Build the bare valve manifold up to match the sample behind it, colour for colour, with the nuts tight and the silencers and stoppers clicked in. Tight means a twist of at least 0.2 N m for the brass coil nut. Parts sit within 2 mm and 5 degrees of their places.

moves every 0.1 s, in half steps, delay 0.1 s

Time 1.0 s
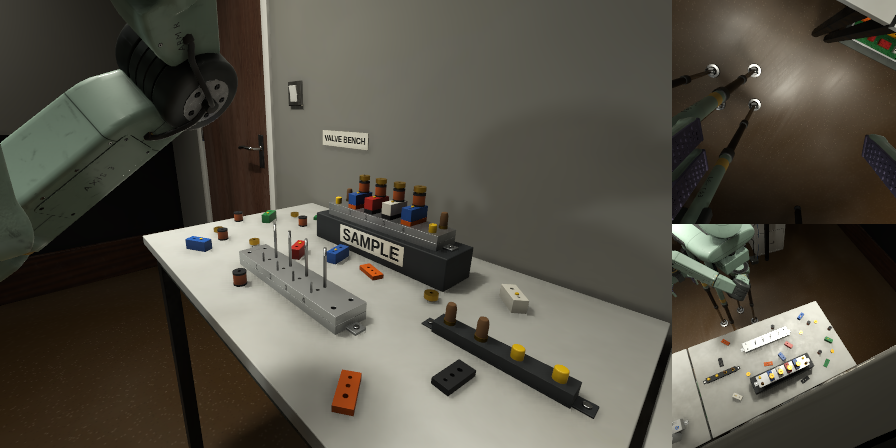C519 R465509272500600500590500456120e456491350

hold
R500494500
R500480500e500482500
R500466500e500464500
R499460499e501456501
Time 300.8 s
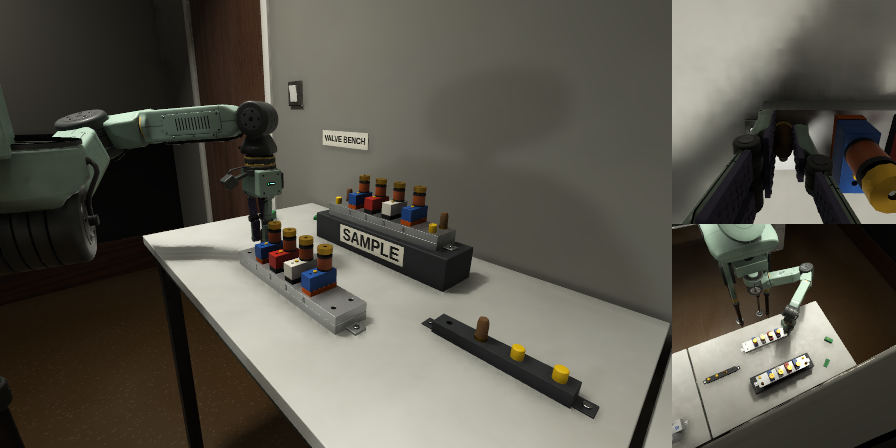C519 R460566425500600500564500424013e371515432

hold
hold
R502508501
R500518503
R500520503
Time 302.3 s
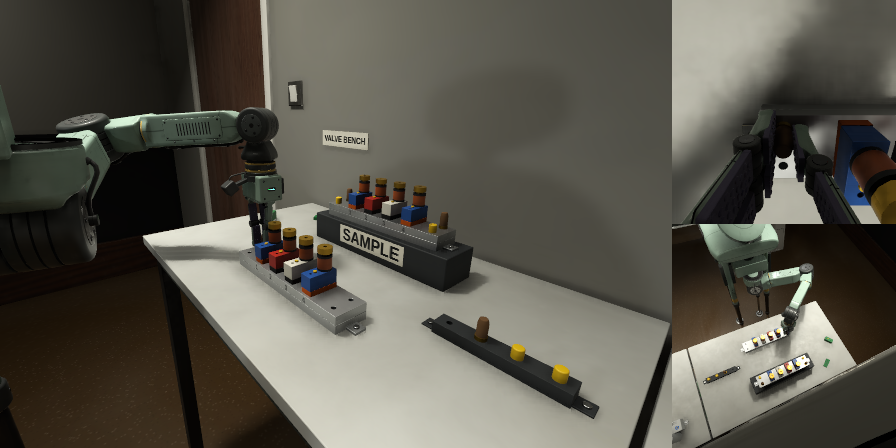C519 R460569425500600500564500423013e371516432

hold
hold
hold
hold
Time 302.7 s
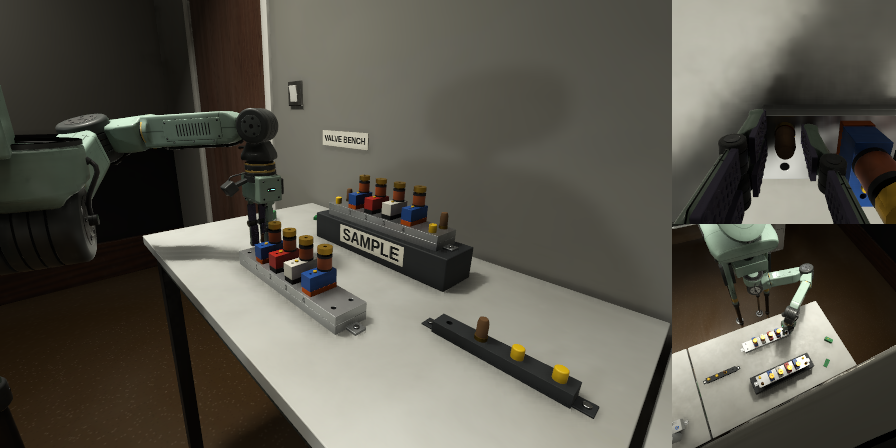C519 R460569425500600500564500424030e371516432

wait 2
R500476500
R500450500
R500422500
R501404498
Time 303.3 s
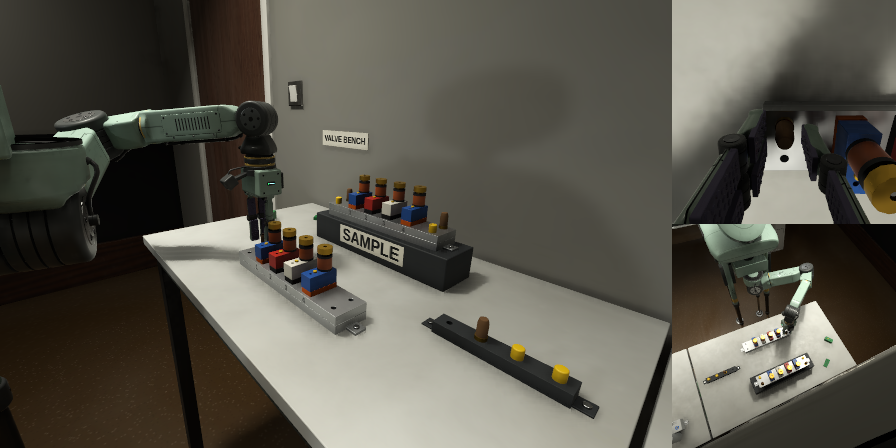C519 R460562425500600500564500424030e371512431

R516394487
R538392469e549432491
R568422442e579434495
R594452422e603440497
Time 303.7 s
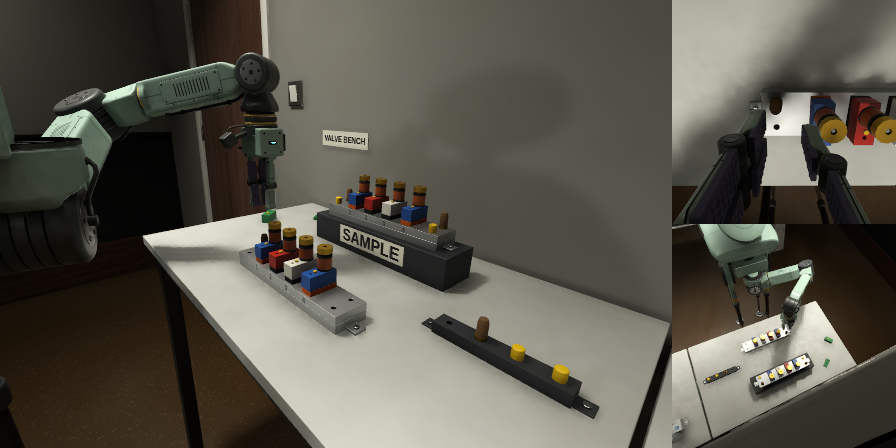C519 R466540421501600500564500424030e381499429

R605484411e620466506
R605500411e629494511
R607512409e632502503
R607518412e636518499
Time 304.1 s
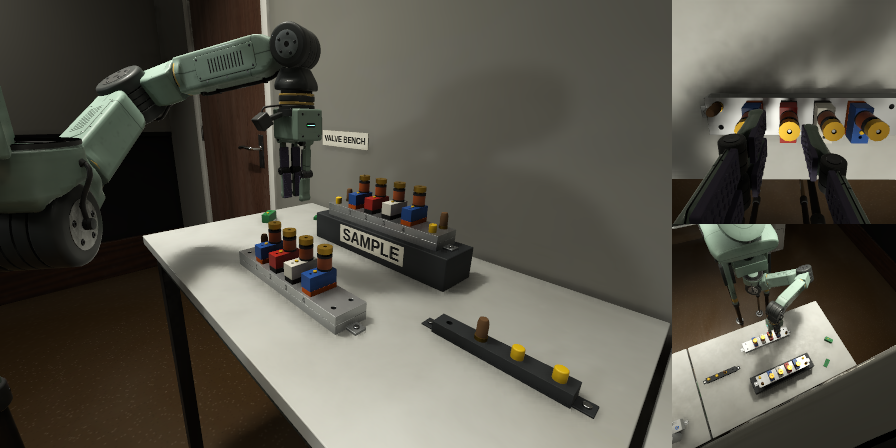C519 R487537403500600500564500423030e408495431

R607522412e635520487
R604526412
R604528409
R604528409
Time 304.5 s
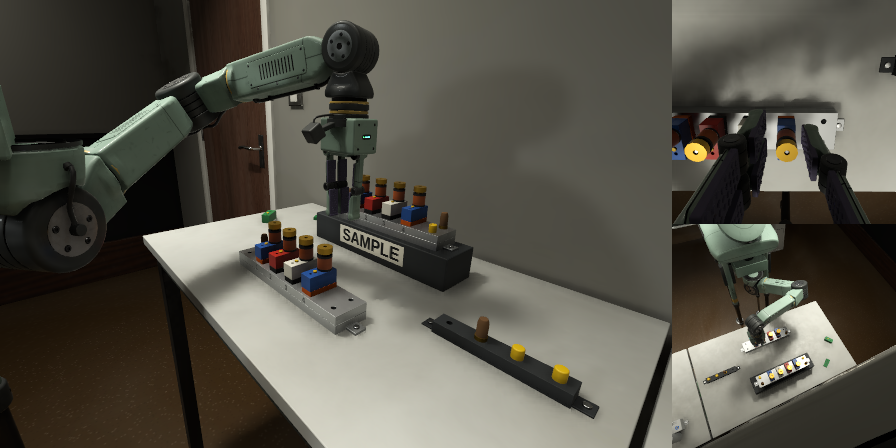C519 R510541385499600500564500423030e435497425

R603530414
R604534415
R601542415
R597546417
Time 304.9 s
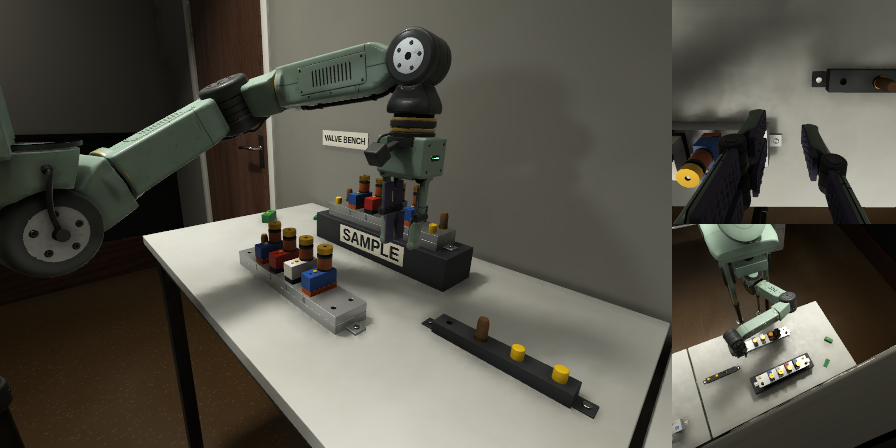C519 R531547367499600500564500423030e459500412

R588546425
R574544436
R554544454
R532540474
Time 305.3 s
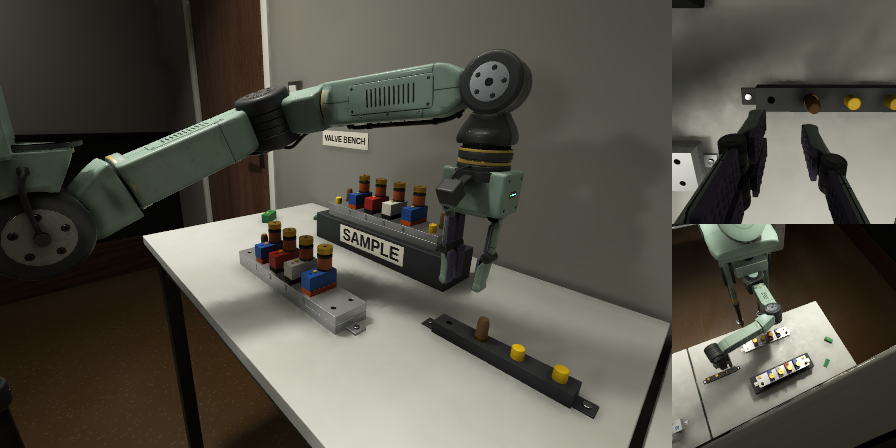C519 R549556352499600500564500423030e474506399

R515532489
R505522497
hold
hold
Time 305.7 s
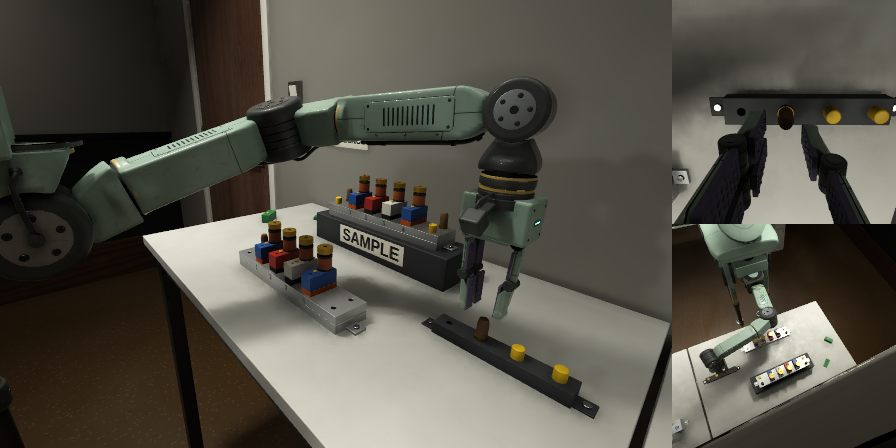C519 R552562349500600500564500424030e476508398

hold
R503532500
R506558499
R506554499
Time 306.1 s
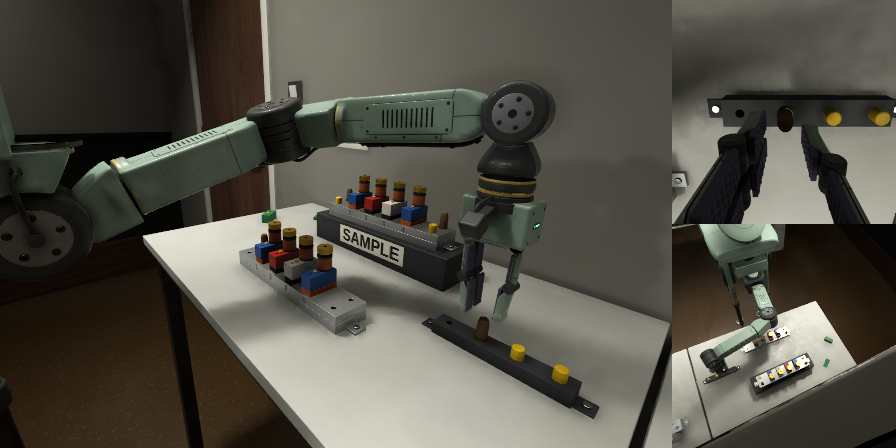C519 R552566349500600500564500424030e476511399

R501528498
hold
hold
hold
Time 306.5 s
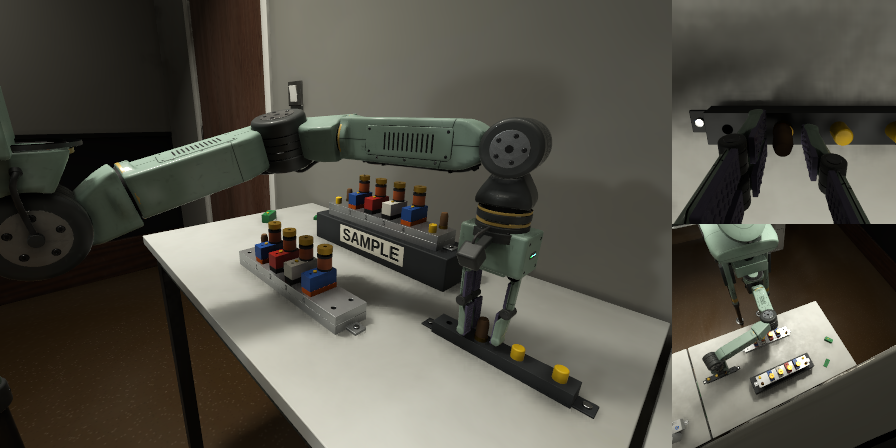C519 R552571349500600500564500423030e477513399

R500500500500500500477
hold
hold
hold
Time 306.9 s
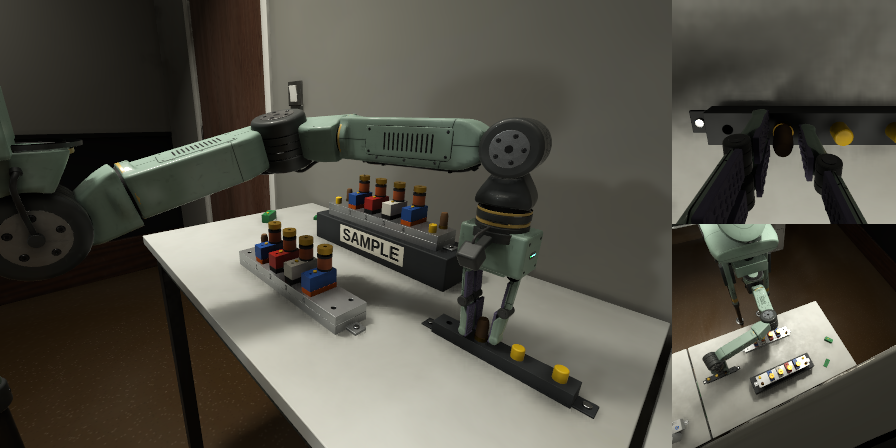C519 R552571349500600500564500423017e477513399

hold
hold
hold
hold
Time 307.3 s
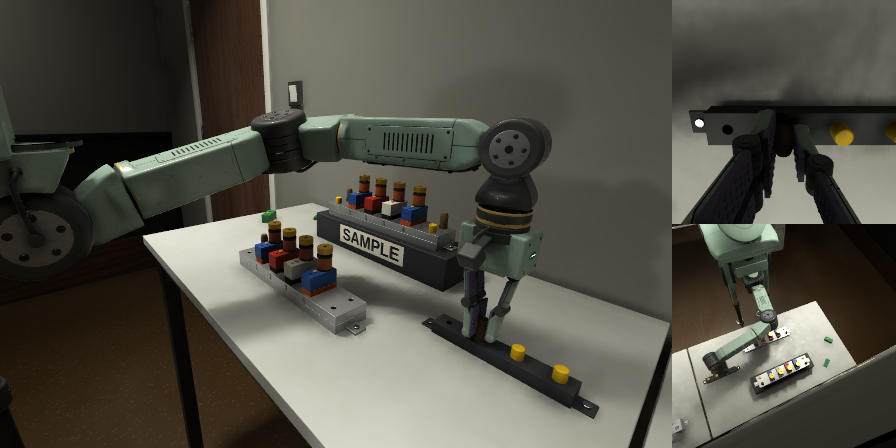C519 R552571349500600500564500423014e477513399

hold
hold
R502480501
R497460503
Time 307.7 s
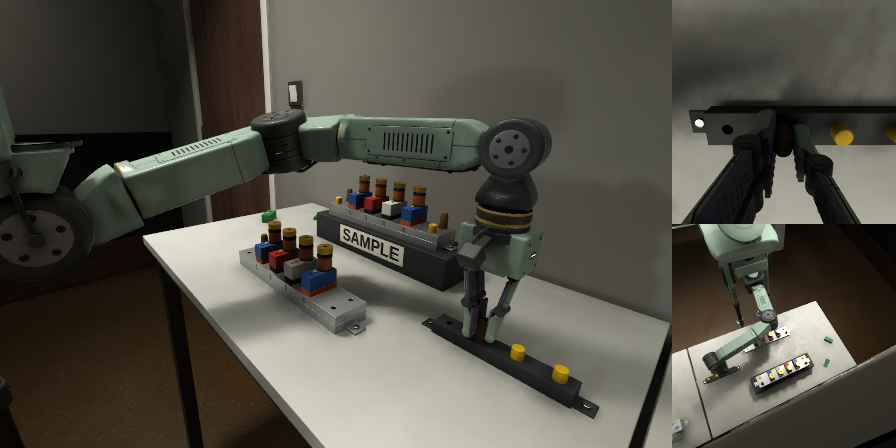C519 R552570349500600500564500424014e477512399

R480442512
R454442524e462458531
R424450536
R402464543
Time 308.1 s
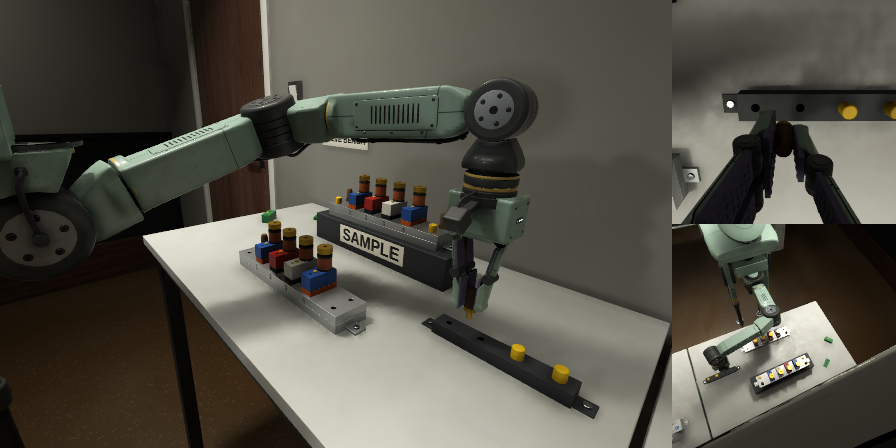C519 R543559354501600500564500423014e469504405

R392478548e424506582
R390488551e421516580
R391500553e414512572
R395508551
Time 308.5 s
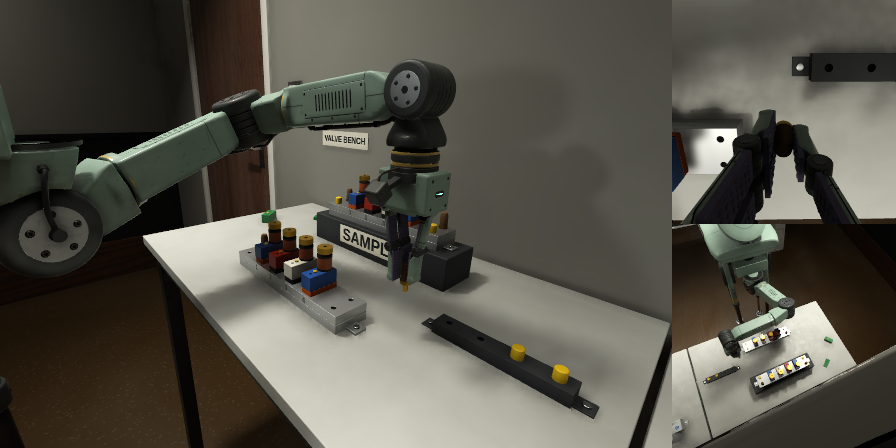C519 R520556364501600500564499423014e451505421

R413518542
R437528529
R466532513
R486530504
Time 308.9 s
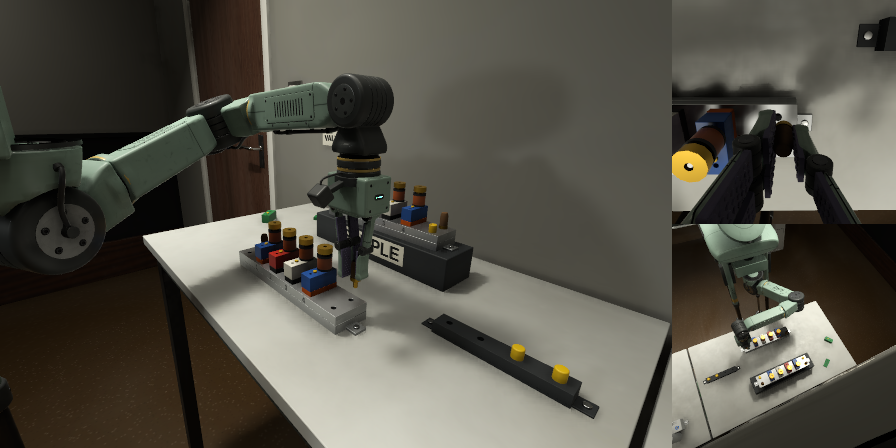C519 R507561370501600500564500423014e438507429

R497520500
R500512500
R500506500
hold
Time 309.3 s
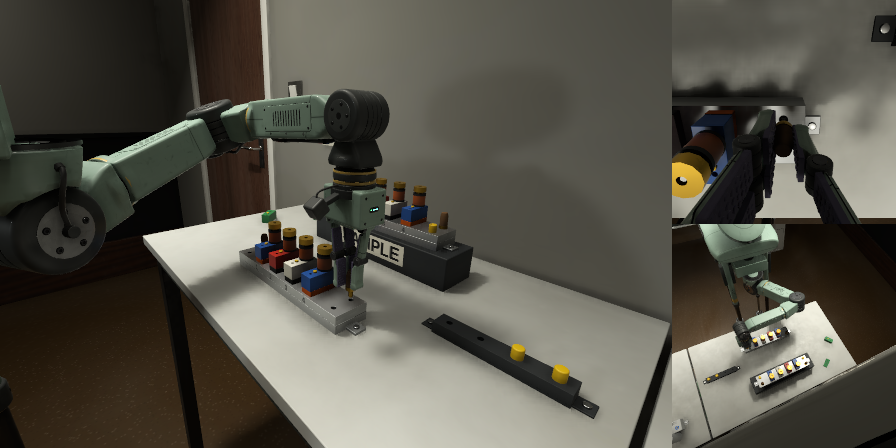C519 R506564370500600500564500423014e438509429

hold
hold
R502510501
R502518501
R500514500
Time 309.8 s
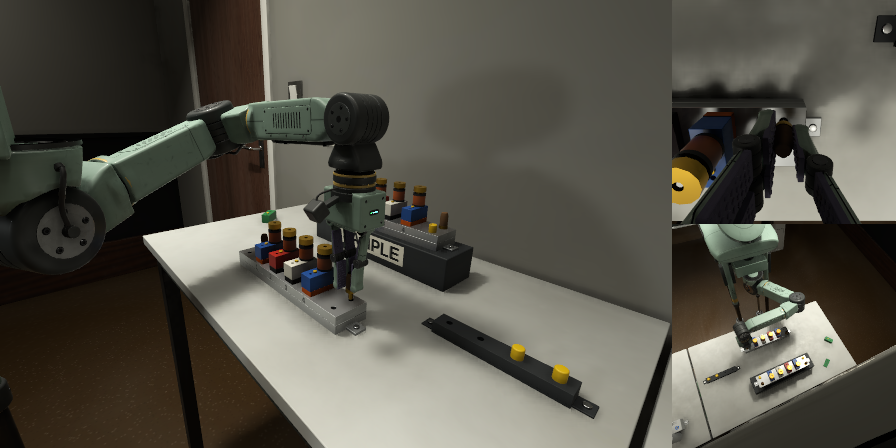C519 R506566370500600500564500423014e439510430

hold
hold
R497510500
R497518500
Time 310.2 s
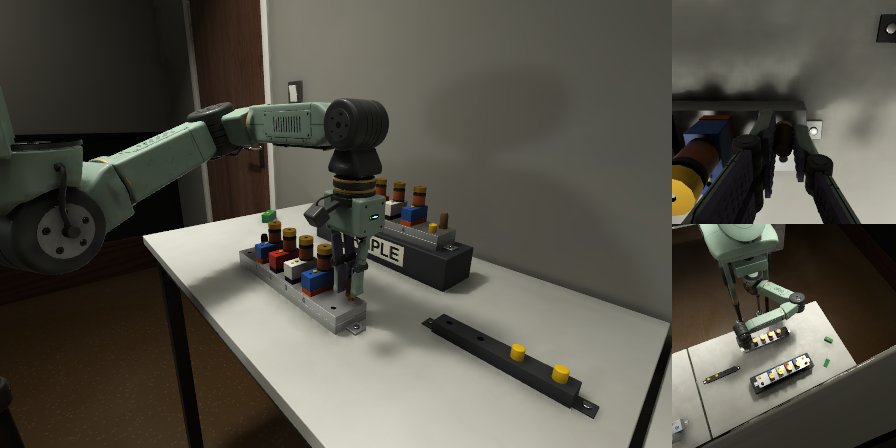C519 R506567370500600500564500423014e439510430

R498520499
R498514499
R497512500
R497512500
hold
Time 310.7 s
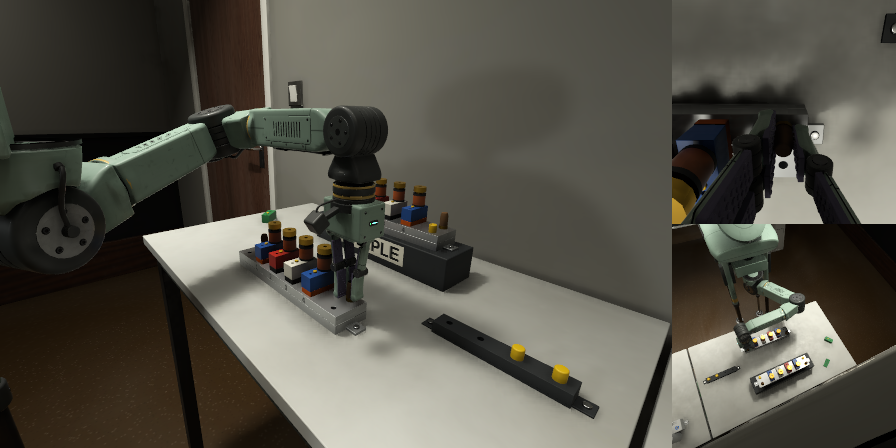C519 R506568370501600500564500424013e439511430

hold
R498506499
R497500497
R497498497
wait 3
R497496497
hold
hold
R497498497
R497500497500500500516
hold
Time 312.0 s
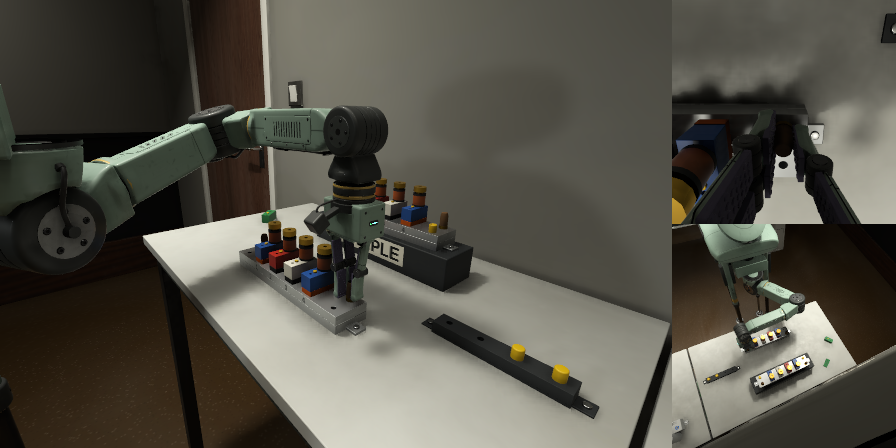C519 R506568370501600500565500424014e439511430

hold
hold
hold
hold
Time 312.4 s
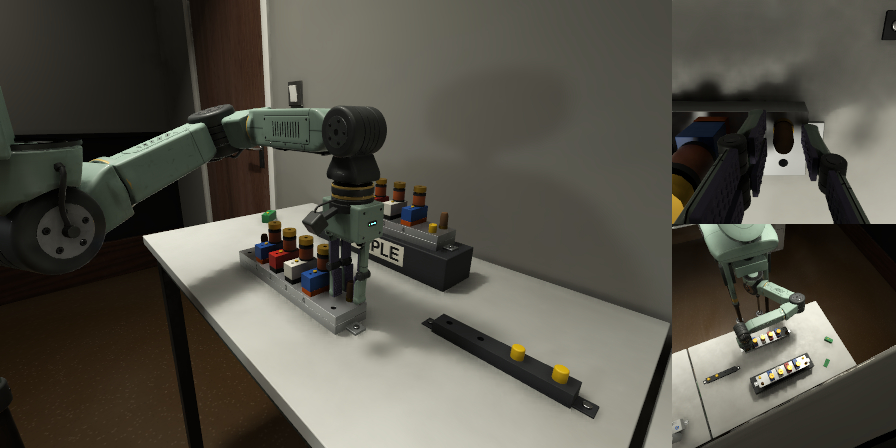C519 R506568370501600500565500424030e439511430

hold
hold
R502478501
R502454501
R501426498
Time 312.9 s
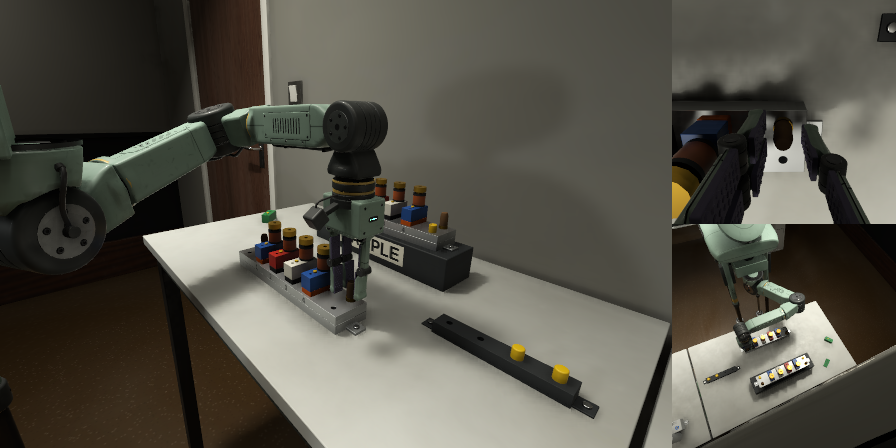C519 R506564370501600500565500424030e438509430

R511410493
R539410475
R570426457
R594462443
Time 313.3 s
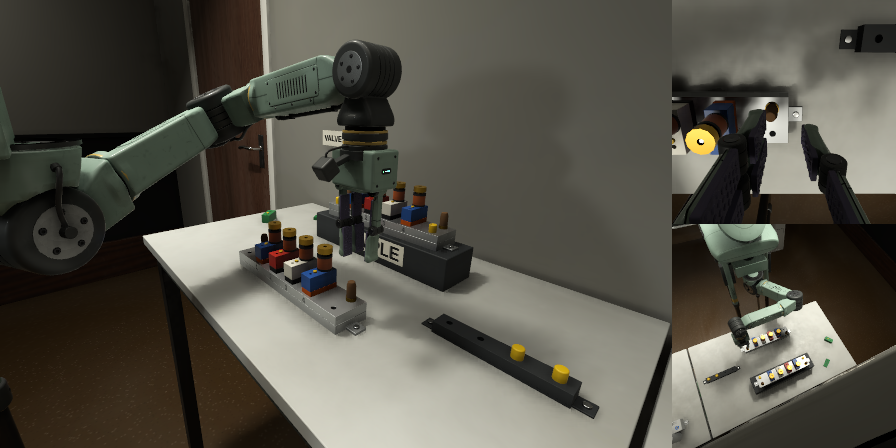C519 R514546365501600500565500424030e446501422

R605494439
R608516436500500500500
R607530433
R603544435
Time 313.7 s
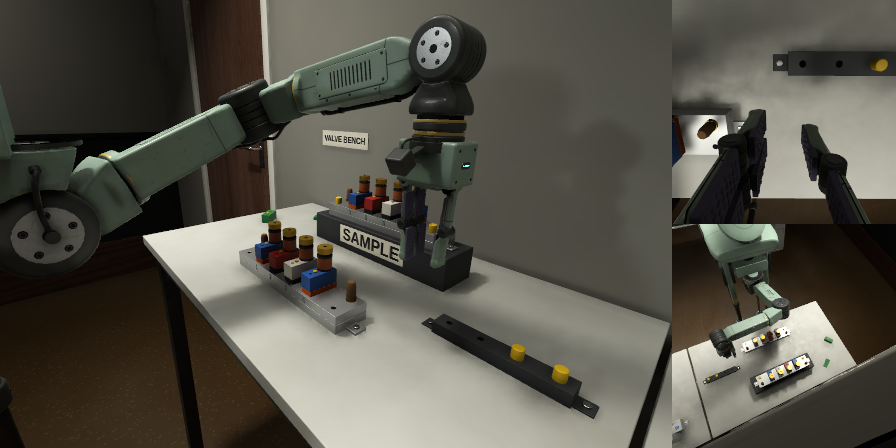C519 R536547353499600500565500424030e466502407

R602556437
R592560446
R580562454
R557556469
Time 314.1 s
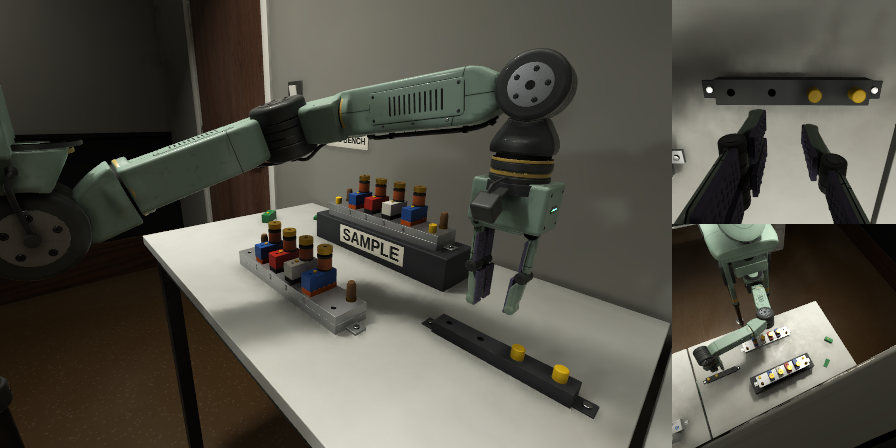C519 R555558341499600500564500424030e481509390

R534546484
R515532494
R504522498
R500510500
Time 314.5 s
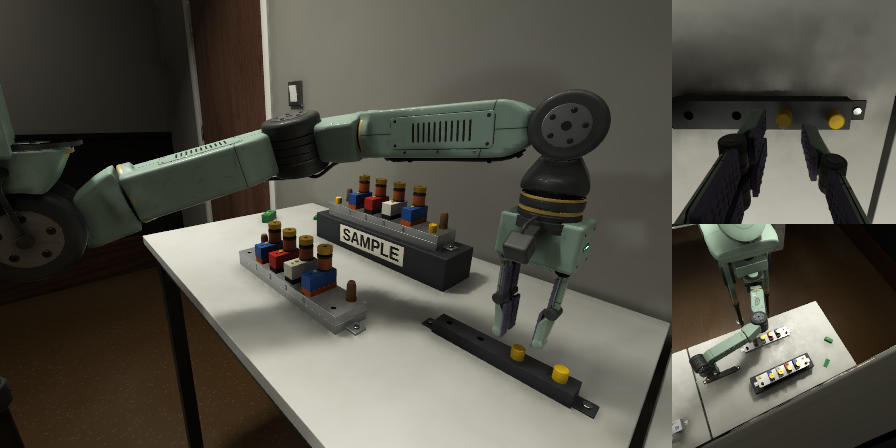C519 R560566339500600500565500424030e484513387

hold
hold
hold
R504518501
R506536502
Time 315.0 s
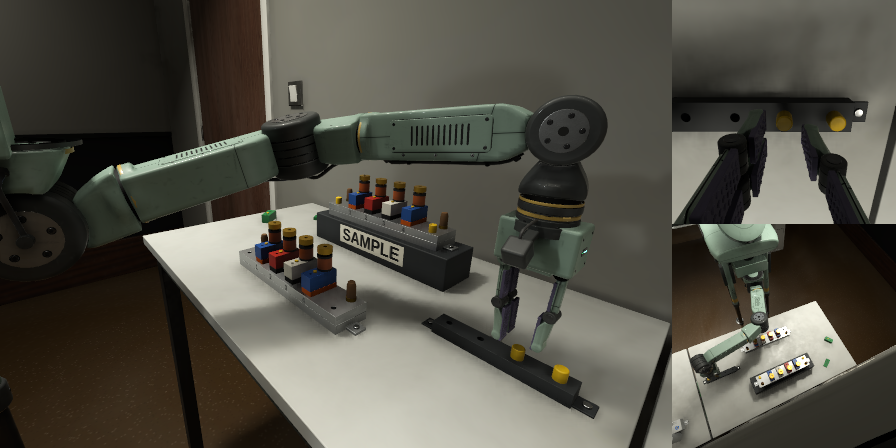C519 R560566339500600500565500424030e484514387

R504536501
R502522501
R500508500
hold
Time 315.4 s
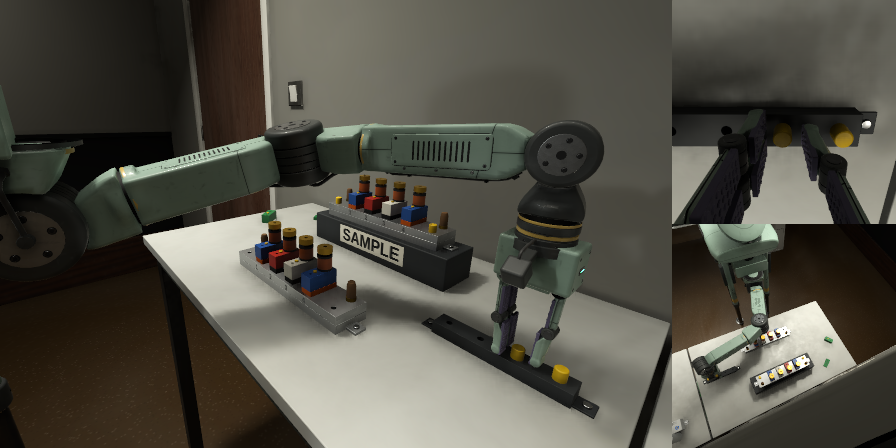C519 R560572340500600500565500424030e484517388

hold
R500500500500500500477
hold
hold
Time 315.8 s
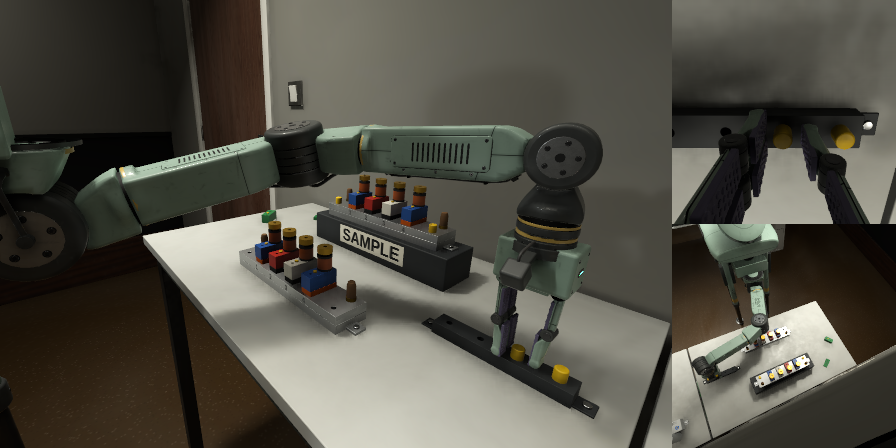C519 R560572340500600500565500424023e484517388

hold
hold
hold
hold
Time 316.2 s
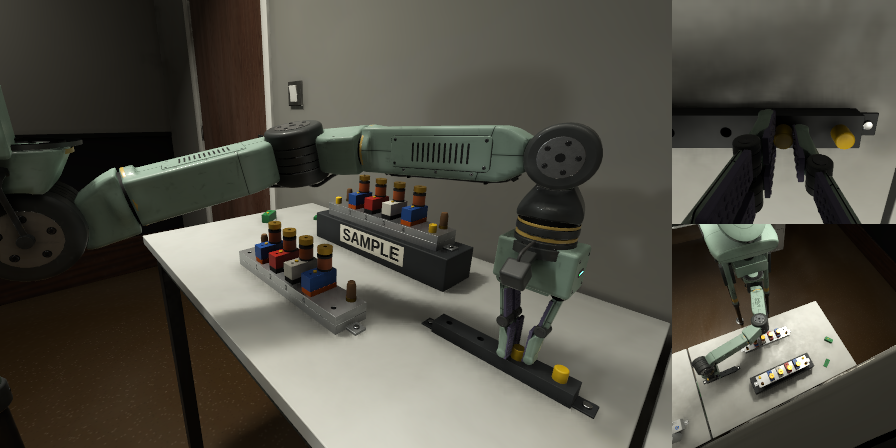C519 R560572340500600500565500424014e484517388

hold
hold
hold
R500478503
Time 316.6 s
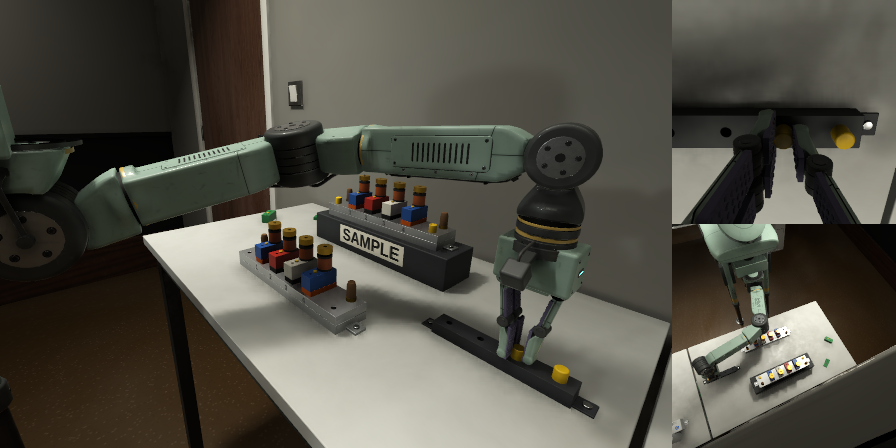C519 R560572340500600500565500424013e484517388

R495454506
R473438520
R448432540
R423436561
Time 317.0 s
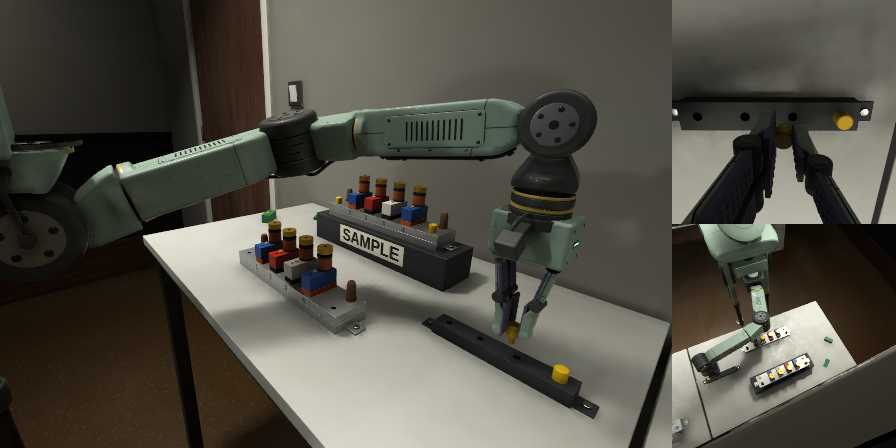C519 R555561344501600500565499424013e480510393

R406444576e423456590
R394450581
R390452580
R392456580
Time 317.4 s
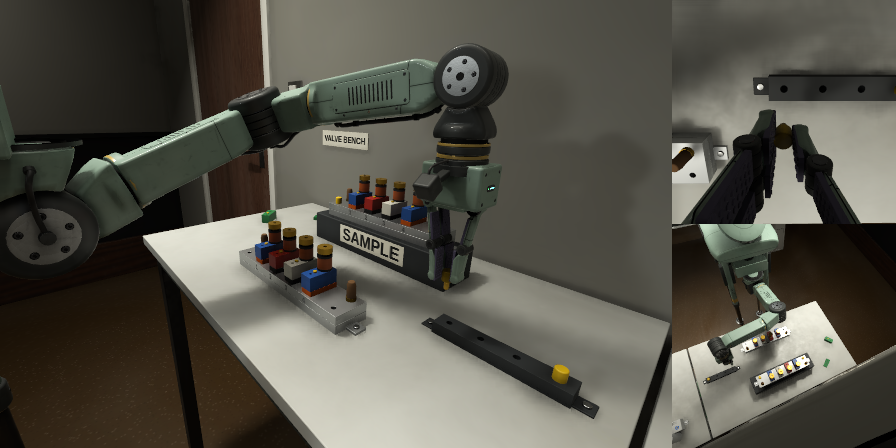C519 R534550359502600500565499424013e461502412

R393460582
R394464584
R393468585
R393472585
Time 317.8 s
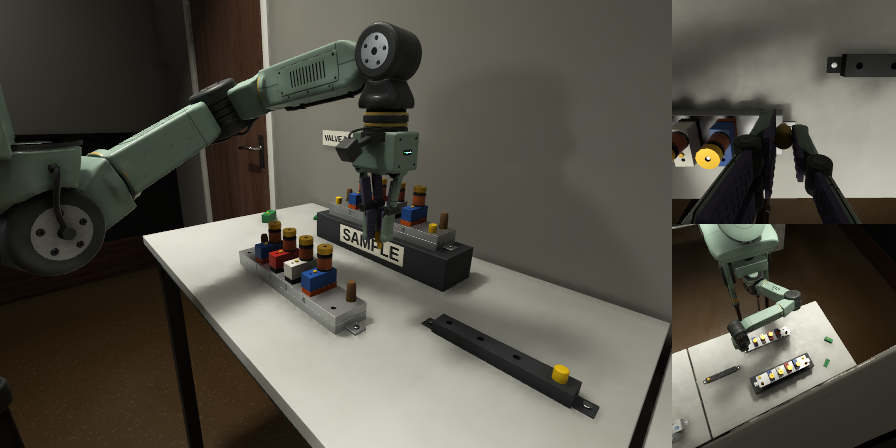C519 R512542377502600500565499424013e438500426

R390478583
R387482583
R384486583e371520531
R388496581e367514517
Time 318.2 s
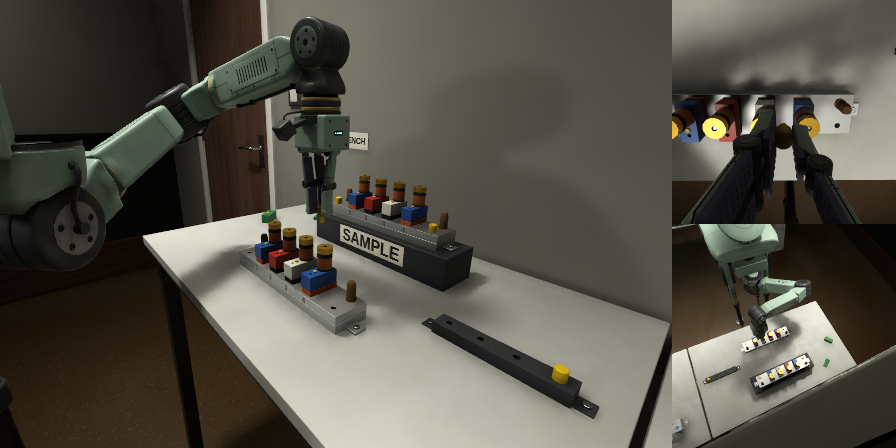C519 R488538394502600500565499424013e411503434

R390506583e358508502
R390516583e354508488
R392528580e359512476
R404556571e369512467
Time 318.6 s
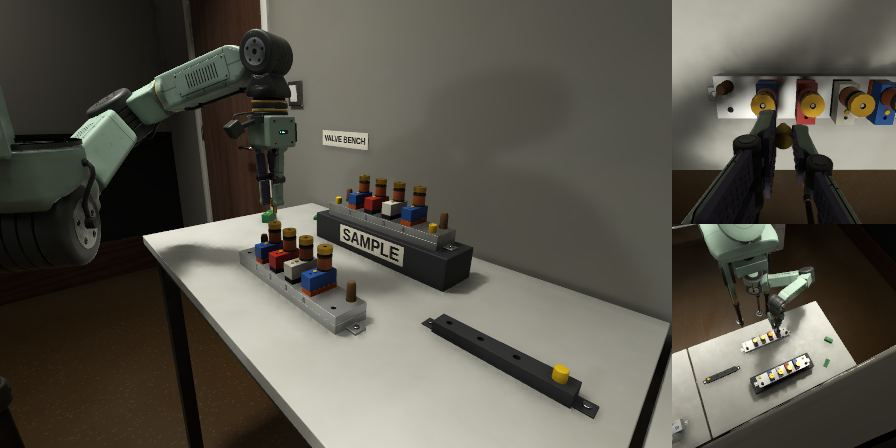C519 R465541410501600500565499424013e381506432

R422582560e392524470
R451588537e435536485
R479582516e467540499
R496560505
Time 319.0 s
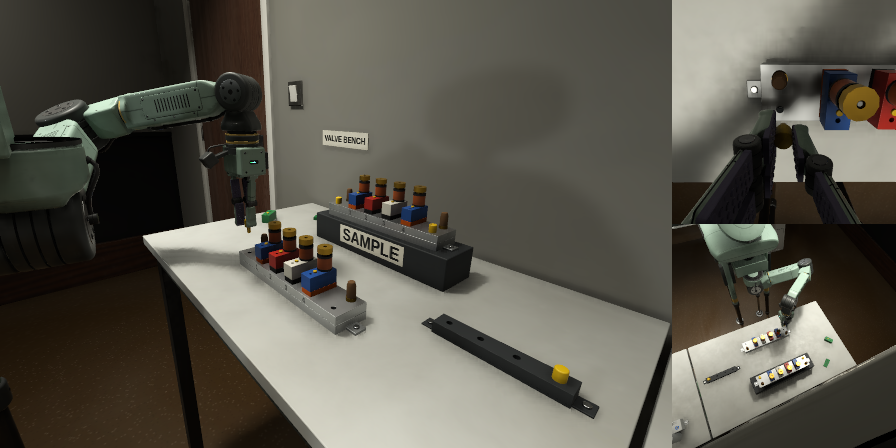C519 R453558419500600500565499424013e365513428

R500538500
R500522500
R500514500
hold
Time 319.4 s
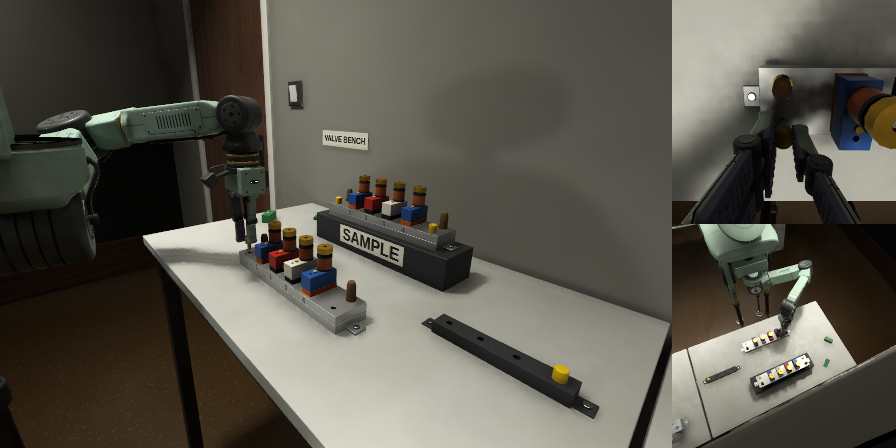C519 R453564419500600500564500424013e365516429

hold
R500500500
hold
R500502500
R502510501
R502518501
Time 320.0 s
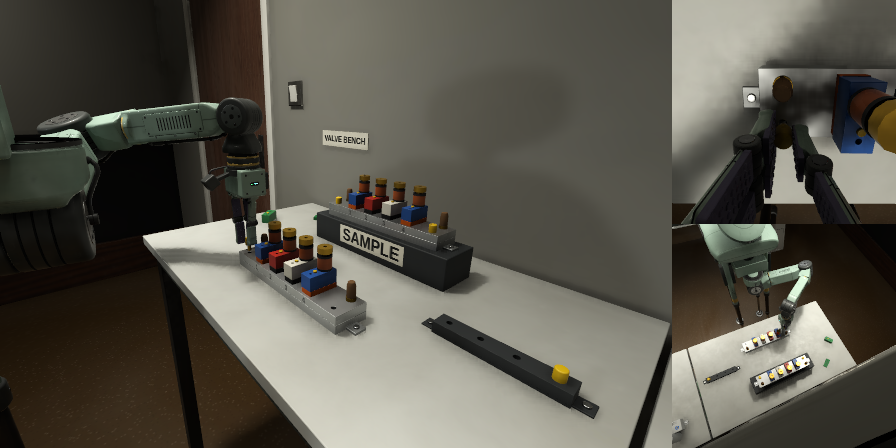C519 R453565419500600500565500424013e365516429

R502516501
R500506500
hold
hold
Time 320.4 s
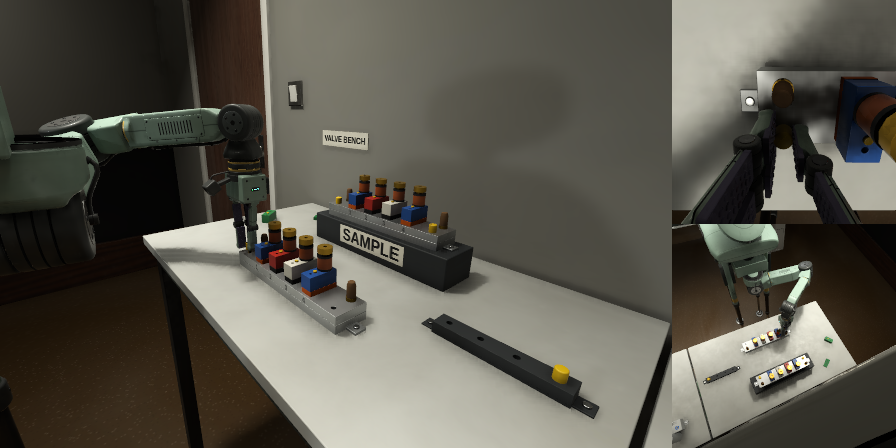C519 R453567419500600500565500424013e364517429

R500508500
R500516500
R500518500
R500514500
